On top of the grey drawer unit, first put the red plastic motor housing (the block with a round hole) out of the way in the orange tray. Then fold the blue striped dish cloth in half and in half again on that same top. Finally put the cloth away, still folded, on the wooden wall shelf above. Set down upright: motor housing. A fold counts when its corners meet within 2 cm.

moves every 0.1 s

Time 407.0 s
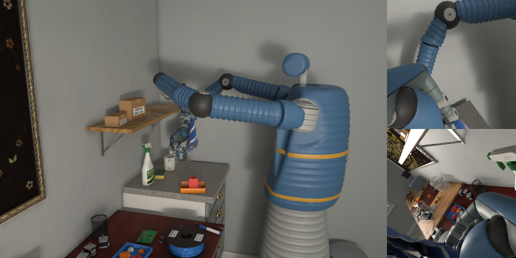C512 R494633711553526419416528453043t527541698i537610700m507610699r478611693e560535762 L496588696526596513465521409000t525436698i538416701m507419699r478419694e514547570

R502498499
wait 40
R502498498t500505500i500496500m500495500r500496500
R503497496
Rt500505500i500496500m500495500r500496500
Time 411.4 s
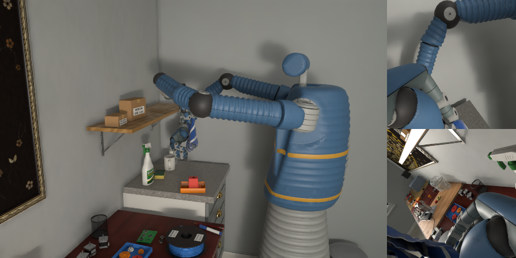C512 R495633710553526419416528453034t527545698i537606700m507605699r478607693e560535762 L496588696526596513465521409000t525436698i538416701m507419699r478419694e514547570

R503497497t500505500i500496500m500495500r500496500
Ri500496500m500495500r500496500
Rt500504500i500496500m500495500r500496500
Rt499504500i500496500m500495500r500496500
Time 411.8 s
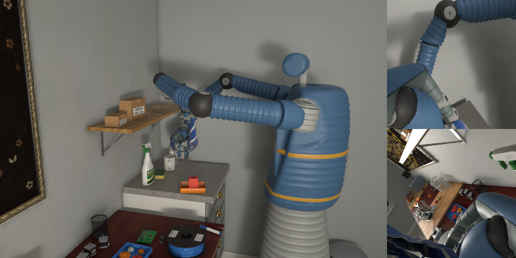C512 R495633709553526419416528453025t527550698i537602700m507600699r478603693e560534761 L496588696526596513465521409000t525436698i538416701m507419699r478419694e514547570

Rt499504500i500496500m500495500r500496500
Rt500505500i500495500m500495500r500496500
Rt500505500i500495500m500495500r500496500
Rt500505500i500495500m500495500r500496500
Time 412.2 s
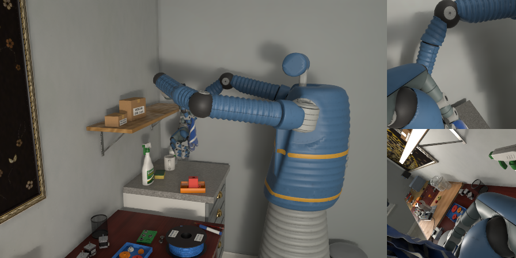C512 R495633710553526419416528453012t527556698i537595700m507593700r478597693e560534761 L496588696526596513465521409000t525436698i538416701m507419699r478419694e514547570

Rt500505500i500495500m500495500r500496500
Rt500505500i500495500m500495500r500496500
Rt500505500i500495500m500495500r500496500
Rt500505500i500495500m500495500r500496500
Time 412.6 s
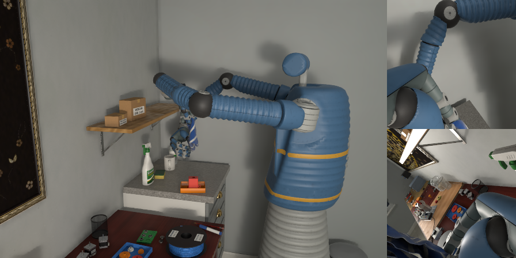C512 R495633710553526419416528453000t527562698i537589700m507586700r478592693e560534761 L496588696526596513465521409000t525436698i538416701m507419699r478419694e514547570

Rt500505500i500495500m500495500r500496500
Rt500505500i500494500m500495500r500496500
Rt500506500i500493500m500496500r500496500
Rt500505499i500496499m500499500r500493500
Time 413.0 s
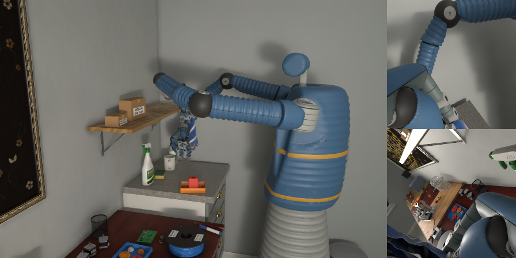C512 R495633710553526419416528453000t526563700i537586702m507582700r478586693e560534761 L496588696526596513465521409000t525436698i538416701m507419699r478419694e514547570

Rt501516495i500490496m501495498r500494500
Rt502527491i499484494m501493497
Rt503531488i499480492m501491495r500498500
hold
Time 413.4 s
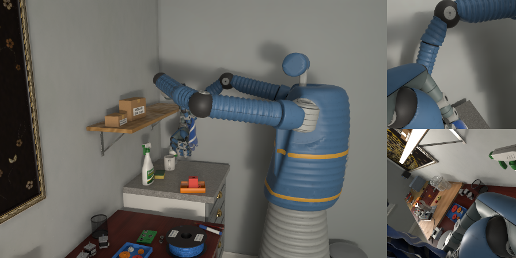C512 R495633710553526419416528453000t527566699i538586701m507582700r478581693e560534761 L496588696526596513465521409000t525436698i538416701m507419699r478419694e514547570

hold
hold
Ri497481493
hold
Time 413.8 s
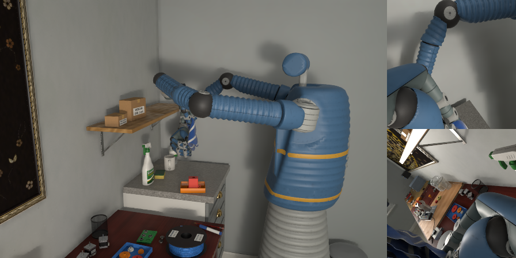C512 R495633710553526419416528453000t526566699i538586701m507582700r478581694e560534761 L496588696526596513465521409000t525436698i538416701m507419699r478419694e514547570

hold
hold
hold
hold
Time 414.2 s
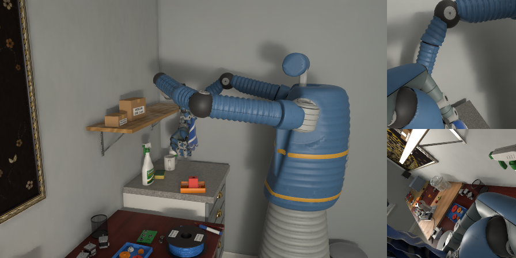C512 R495633710553526419416528453000t526566699i537586701m507581700r478581694e560534761 L496588696526596513465521409000t525436698i538416701m507419699r478419694e514547570

hold
hold
hold
hold
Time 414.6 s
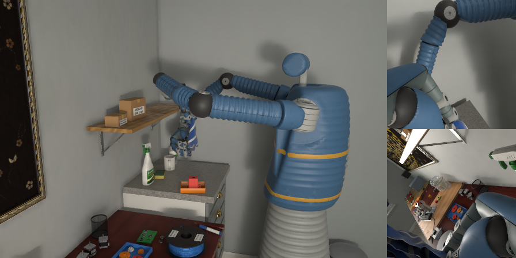C512 R495633710553526419416528453000t526566699i537586701m507582700r478581693e560534761 L496588696526596513465521409000t525436698i538416701m507419699r478419694e514547570

hold
hold
hold
hold
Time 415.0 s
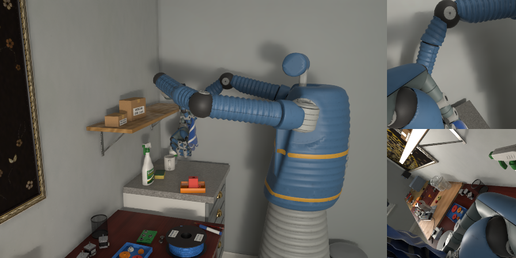C512 R495633710553526419416528453000t526566699i537586701m507582700r478581693e560534761 L496588696526596513465521409000t525436698i538416701m507419699r478419694e514547570

hold
hold
hold
hold
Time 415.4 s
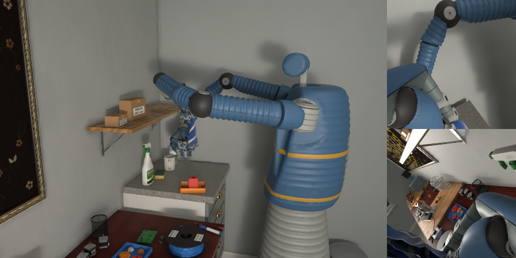C512 R495633710553526419416528453000t526566699i537586701m507582700r478581693e560534761 L496588696526596513465521409000t525436698i538416701m507419699r478419694e514547570

hold
hold
hold
hold
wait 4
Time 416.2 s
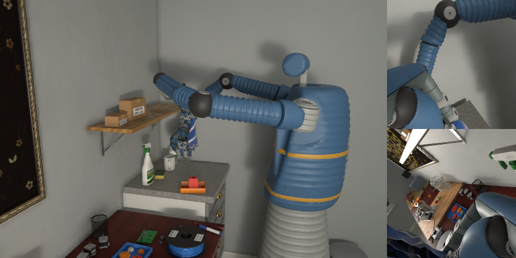C512 R495633710553526419416528453000t526566699i537586701m507582700r478581693e560534761 L496588696526596513465521409000t525436698i538416701m507419699r478419694e514547570

hold
hold
hold
hold
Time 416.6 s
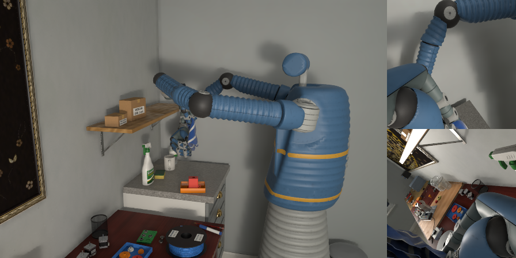C512 R495633710553526419416528453000t526566699i537586701m507582700r478581694e560534761 L496588696526596513465521409000t525436698i538416701m507419699r478419694e514547570

hold
hold
hold
hold
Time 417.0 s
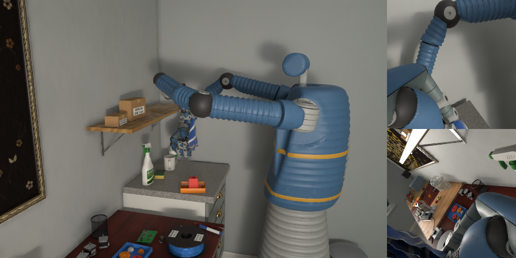C512 R495633710553526419416528453000t526566699i537586701m507582700r478581694e560534761 L496588696526596513465521409000t525436698i538416701m507419699r478419694e514547570

hold
hold
hold
hold
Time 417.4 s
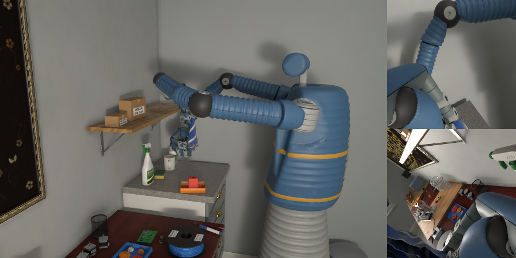C512 R495633710553526419416528453000t526566699i537586701m507582700r478581694e560534761 L496588696526596513465521409000t525436698i538416701m507419699r478419694e514547570

hold
hold
hold
hold
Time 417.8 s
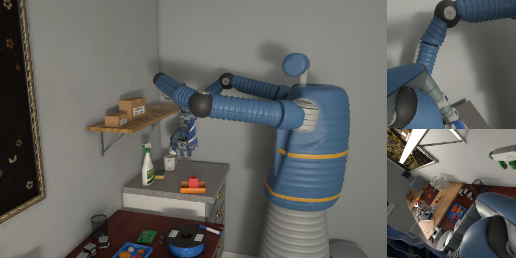C512 R495633710553526419416528453000t526566699i537586701m507582700r478581694e560534761 L496588696526596513465521409000t525436698i538416701m507419699r478419694e514547570

hold
hold
hold
hold
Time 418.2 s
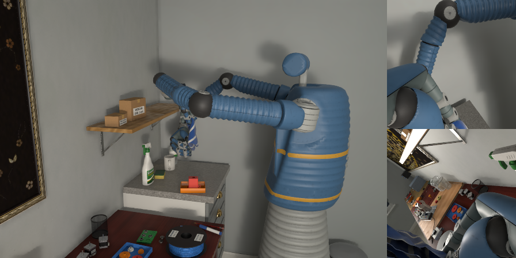C512 R495633710553526419416528453000t526566699i537586701m507582700r478581693e560534761 L496588696526596513465521409000t525436698i538416701m507419699r478419694e514547570

hold
hold
hold
hold
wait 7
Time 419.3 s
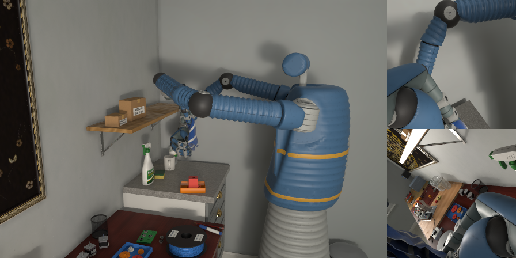C512 R495633710553526419416528453000t526566699i537586701m507582700r478581694e560534761 L496588696526596513465521409000t525436698i538416701m507419699r478419694e514547570

hold
hold
hold
hold
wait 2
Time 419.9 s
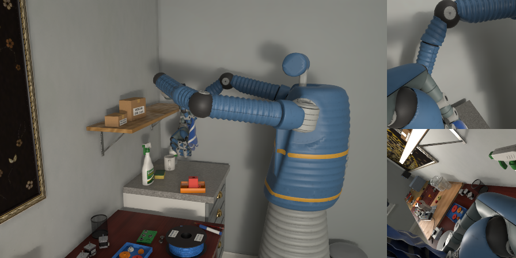C512 R495633710553526419416528453000t526566699i537586701m507582700r478581694e560534761 L496588696526596513465521409000t525436698i538416701m507419699r478419694e514547570

hold
hold
hold
hold
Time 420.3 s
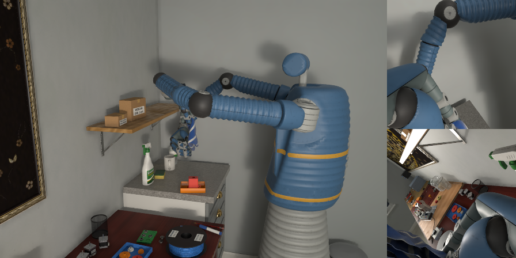C512 R495633710553526419416528453000t526566699i537586701m507582700r478581694e560534761 L496588696526596513465521409000t525436698i538416701m507419699r478419694e514547570

hold
hold
hold
hold
hold
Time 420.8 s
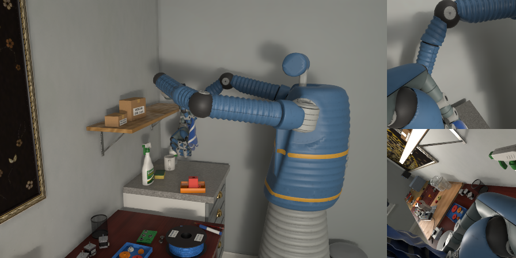C512 R495633710553526419416528453000t526566699i537586701m507582700r478581693e560534761 L496588696526596513465521409000t525436698i538416701m507419699r478419694e514547570

hold
hold
hold
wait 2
R502497502501501501500
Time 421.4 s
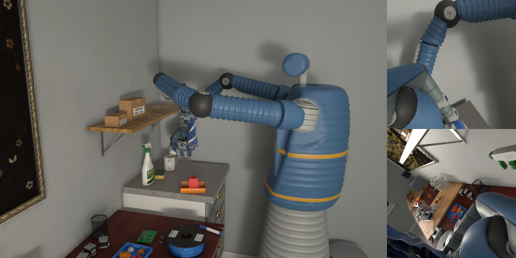C512 R495633710553526419416528453000t526566699i537586701m507582700r478581694e560534761 L496588696526596513465521409000t525436698i538416701m507419699r478419694e514547570

R504496505502502502500
R505494509503503504500
R507493513504504505500 L502499500
R508491517505506507500 L502500500500499500500
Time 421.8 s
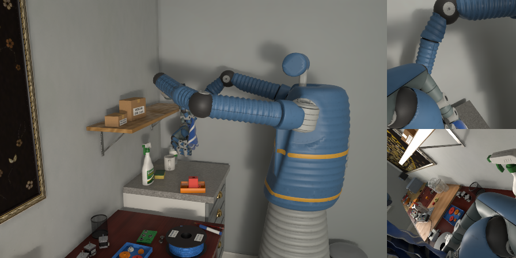C512 R496632712550530419414527457000t526566699i537586701m507582700r478581694e562530762 L496588696526596513465521409000t525436698i538416701m507419699r478419694e514547570

R510488520506508508500
R511487521506509509500 L502501501
R512487521506508509500 L502501501500499501500
R511487521506508509500 L502502501
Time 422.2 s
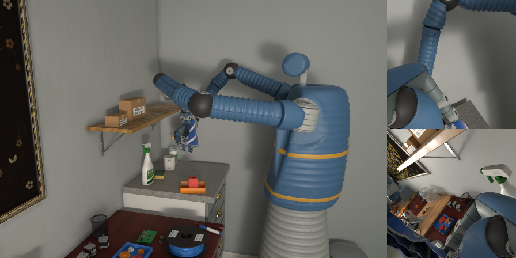C512 R498629719538540416407520468000t526566699i537586701m507582700r478581693e568517766 L496588696526596513466521408000t525436698i538416701m507419699r478419694e514547569

R510486521507508509500e519477513 L502503501
R510485520507508509500 L502503501500499500500
R510485519507508509500 L502503502
R511484518506507508500 L502503502500499500500
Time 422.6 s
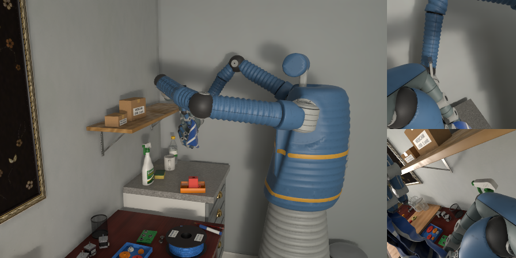C512 R500625726524550417403512479000t526566699i537586701m507582700r478581693e577506771 L496590697525596513467521408000t525436698i538416701m507419699r478419694e514547569

R510483518506507508500 L501503502500499500500
R510483517507506508500 L502504502
R510482516509505508500 L502504502500499500500
R509482514510503507500 L502504502
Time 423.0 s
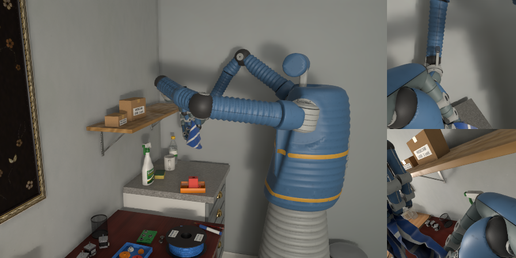C512 R502621733511558420401503489000t526566699i537586701m507582700r478581693e586496773 L496592698525596513468521408000t525436698i538416701m507419699r478419694e514548570

R508481513512501506500 L502504502500499501500
R507482513512500505500e513479488 L501505502
R507481512512500504500e513480487 L501505503500498500500
R507481512512501504500 L501505504
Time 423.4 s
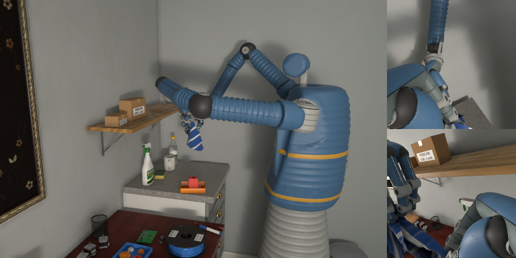C512 R504616737505568427400498491000t526566699i537586701m507582700r478581693e594486770 L496593699525596513468520407000t525436698i538416701m507419699r478419694e514548570

R507481512512501505500 L502505505
R507481511512501505500 L502505505501499501500
R507481510512501505500 L502505504501499501500
R507481509512501505500 L501505504
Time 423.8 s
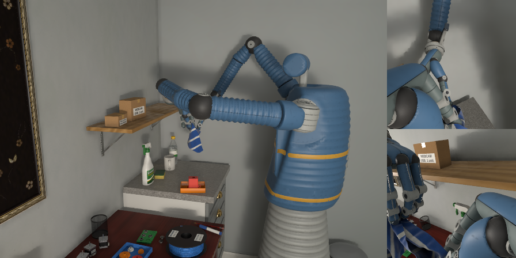C512 R506611743499578437401493493000t526566699i537586701m507582700r478581693e602477765 L496596701525596513470521407000t525436698i538416701m507419699r478419694e514549571

R506481508512501505500 L501506503500499500500
R506482507512500505500 L501506504500499500500
R506482505512500505500 L502506505
R506482505513501505500 L502506507e498510511
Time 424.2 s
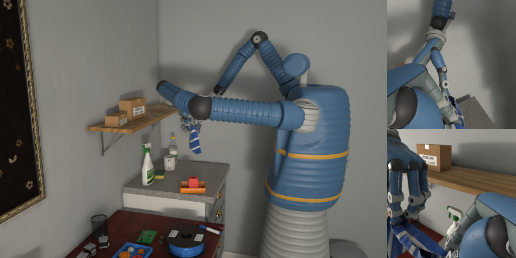C512 R507605747493587451401487493000t526566699i537586701m507582700r478581693e609470759 L496598703525596514471521407000t525436698i538416701m507419699r478419694e513550572

R506481504512501505500 L502506507501499501500m501505497
R506481504512501505500 L503506507
R505482503512501505500 L503506507500498500500
R504485503511501505500 L503506506
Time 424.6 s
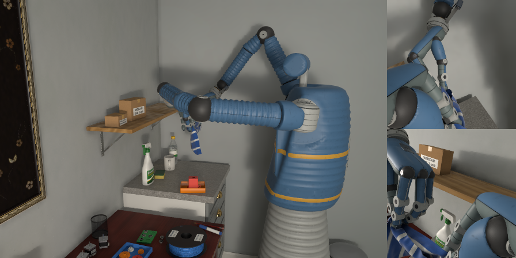C512 R509599750486592464402482492000t526566699i537586701m507582700r478581693e617464751 L497601706524596514472521406000t525436698i538416701m507419699r478419694e513552574

R503487502509501504500e507494489 L502506505500499500500
R503490501507500503500 L501504503
R503492500505500502500 L501502502
hold
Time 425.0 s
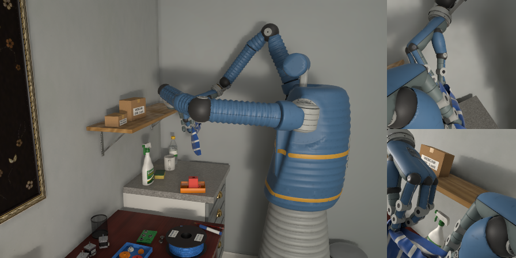C512 R509596751482595474403479491000t526566699i537586701m507582700r478581693e621461747 L497603708524596514473521406000t525436698i538416701m507418699r478419694e513553575

hold
hold
hold
L501499499
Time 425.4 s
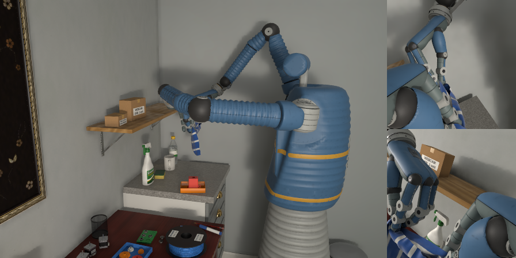C512 R509595751481595475403479491000t526566699i537586701m507582700r478581693e622461746 L497603708524596514473521406000t525436698i538416701m507418699r478419694e513553575

hold
hold
hold
hold
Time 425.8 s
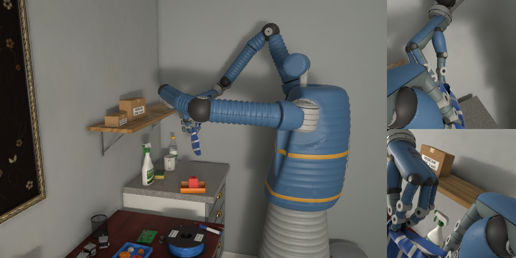C512 R509595751482595474403479491000t526566699i537586701m507582700r478581693e622461747 L497603708524596514473521406000t525436698i538416701m507418699r478419694e513553575

hold
hold
hold
hold
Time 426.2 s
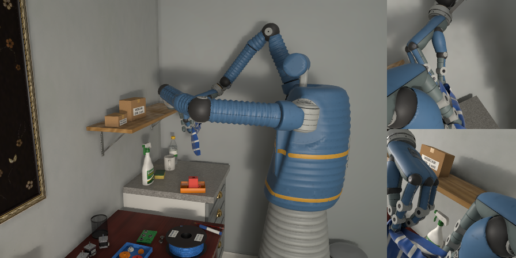C512 R509595751482595474403479491000t526566699i537586701m507582700r478581693e622461747 L497603708524596514473521406000t525436698i538416701m507418699r478419694e513553575

hold
hold
hold
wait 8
Li498495501
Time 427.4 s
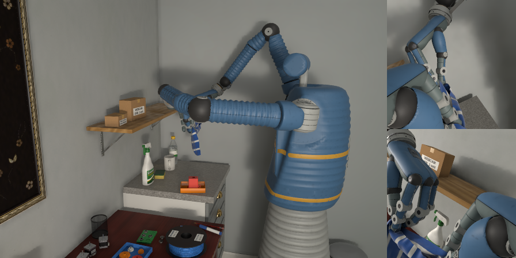C512 R509595751482595474403479491000t526566699i537586701m507582700r478581693e622461747 L497603708524596514473521406000t525436698i538416701m507418699r478419694e513553575

hold
Li499495501
Li500495501
Li500495501
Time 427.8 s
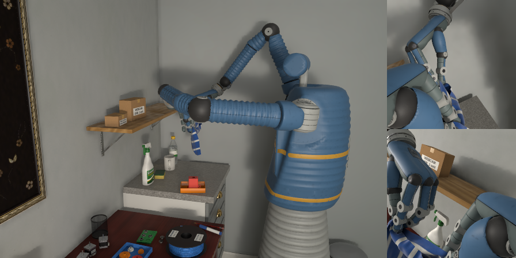C512 R509595751482595474403479491000t526566699i537586701m507582700r478581693e622461747 L497603708524596514473521406000t525432697i536410703m507416699r478419694e513553575

Li500495501
Li500495501
Li500495501
Li500495501
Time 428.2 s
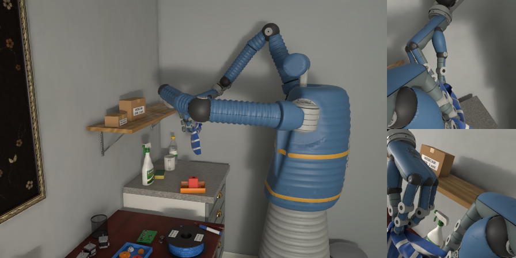C512 R509595751482595474403479491000t526566699i537586701m507582700r478581693e622461747 L497603708524596514473521406000t528427696i536403704m507414700r478419694e513553575

Li500495501
Li500495501
Li500495501
Li500495501
